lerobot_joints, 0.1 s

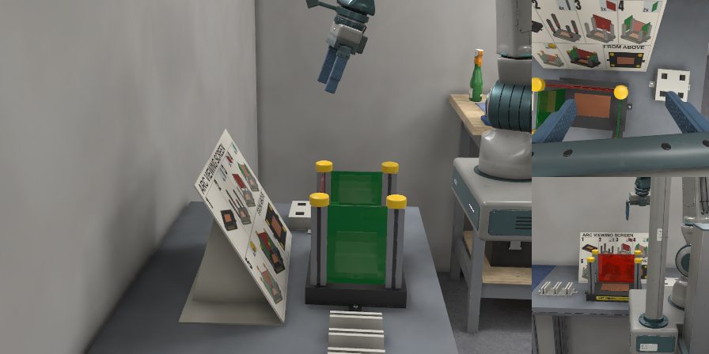R joints -60 2 -38 109 -5 50 18, 493 167 386, 34 4 -94, 14 -99 0, 110. Torso joints 614. Base. Camera 495 1586 619, 9 -95 -30, -100 -9 -2
{"j1.pos": -60.4, "j2.pos": 2.2, "j3.pos": -37.6, "j4.pos": 108.7, "j5.pos": -5.2, "j6.pos": 50.4, "j7.pos": 17.8, "grip.pos": 100, "t1.pos": 614.3, "forward.pos": 0.0, "left.pos": 0.0, "turn_left.pos": 0.0}

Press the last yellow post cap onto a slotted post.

{"done": true}
